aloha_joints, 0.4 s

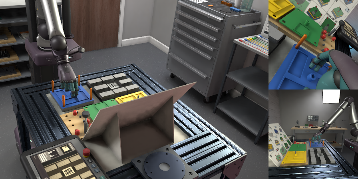R joints 22 20 15 121 11 2 -17, 517 -41 889, 2 2 -100, 100 -6 2, 47, tips 15 16 124, 24 78 126, 6 77 125, -10 40 66, -21 39 59. Torso joints 615. Base. Camera 1597 -443 1643, -69 49 -53, 53 84 9
[0.387, 0.346, 0.256, 2.105, 0.184, 0.037, -0.294, 0.49, 0.015, 0.016, 0.124, 0.024, 0.078, 0.126, 0.006, 0.077, 0.125, -0.010, 0.040, 0.066, -0.021, 0.039, 0.059, 0.615, 0.000, 0.000, 0.000]

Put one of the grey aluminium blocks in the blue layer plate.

[0.375, 0.294, 0.242, 2.090, 0.187, 0.101, -0.284, 0.48, 0.015, 0.016, 0.124, 0.024, 0.077, 0.126, 0.007, 0.077, 0.125, -0.010, 0.040, 0.066, -0.021, 0.039, 0.059, 0.615, 0.000, 0.000, 0.000]
